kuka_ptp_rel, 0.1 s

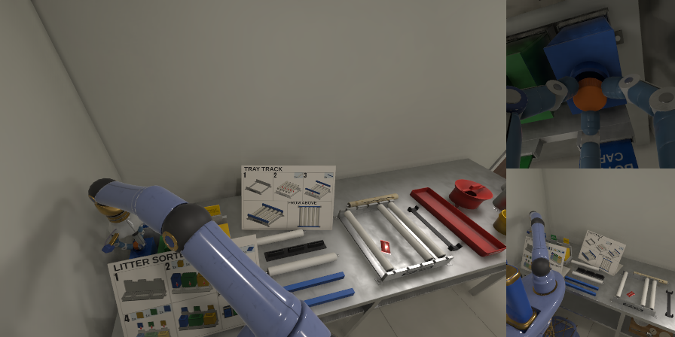R joints -37 61 15 46 -14 74 3, 524 429 173, 1 0 -100, 71 71 0, 24, tips 0 -20 146, 17 10 146, -18 10 146. Torso joints 589. Base. Camera 24 131 827, 77 -18 -61, -23 -97 0

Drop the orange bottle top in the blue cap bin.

PTP_REL {A1 0.00, A2 0.14, A3 -0.02, A4 0.10, A5 -0.01, A6 -0.23, A7 0.01}
GRIP(9.8)
